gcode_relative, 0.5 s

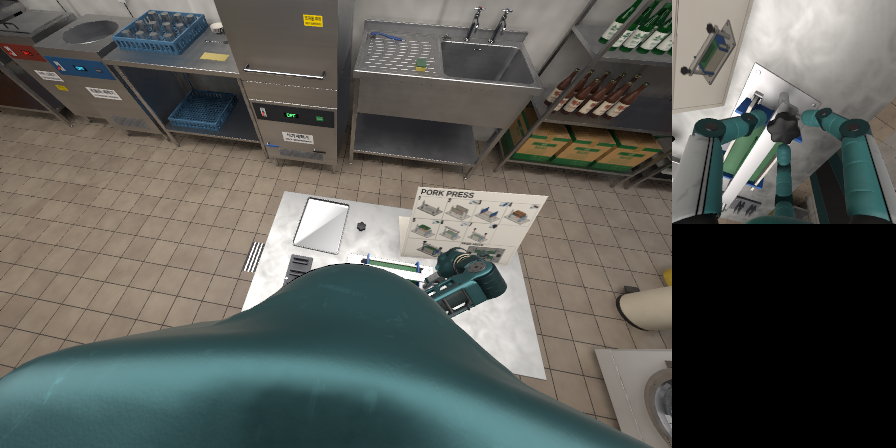R 348 -286 143, -1 0 -100, -100 -1 1, 49, tips 0 -33 153, 28 16 152, -28 16 153. Base. Camera 94 11 865, 47 8 -88, 17 -99 0

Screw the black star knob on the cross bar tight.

G91 G1 X0.7 Y-0.5 Z0.7 A-0.1 B0.0 C29.7 S48.5
